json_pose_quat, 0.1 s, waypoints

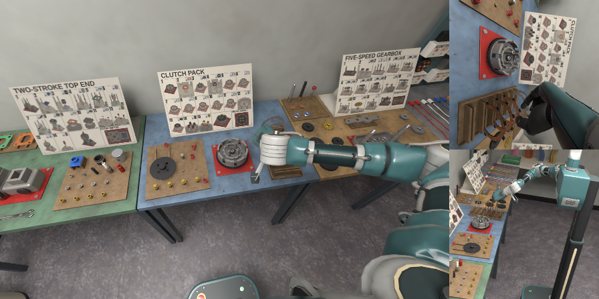R 514 -268 980, 25 -68 -69, 85 49 -18, 8, tips 15 30 124, 15 63 126, 6 43 75, -10 40 66, -21 40 59. Base. Head -11 53. Camera 126 -19 1524, 59 -11 -80, -19 -98 0
{"arm": {"position": [0.514, -0.268, 0.980], "rotation": [0.291, 0.432, 0.812, -0.263], "gripper": 0.008, "thumb": [0.015, 0.030, 0.124], "index": [0.015, 0.063, 0.126], "middle": [0.006, 0.043, 0.075], "ring": [-0.010, 0.040, 0.066], "little": [-0.021, 0.040, 0.059]}, "base": [0.000, 0.000, 0.000], "head": [-0.192, 0.924]}

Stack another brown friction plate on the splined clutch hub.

{"arm": {"position": [0.514, -0.294, 0.980], "rotation": [0.222, 0.578, 0.758, -0.205], "middle": [0.007, 0.044, 0.073]}, "head": [-0.204, 0.916]}
